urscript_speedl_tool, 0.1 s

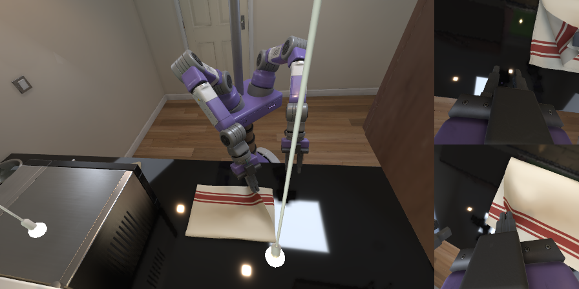R 56 665 458, 28 88 -38, -89 9 -44, 2. L 217 668 536, -8 88 -47, -99 0 17, 32. Camera 754, -9 68 73, 99 13 0

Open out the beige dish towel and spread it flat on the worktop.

speedl(in_tool([0.040, 0.109, -0.031, 0.06, 0.30, 0.41]), a=5) # right
rq_move(243) # right
speedl(in_tool([0.049, 0.178, 0.103, 0.00, 0.03, 0.00]), a=5) # left
rq_move(168) # left
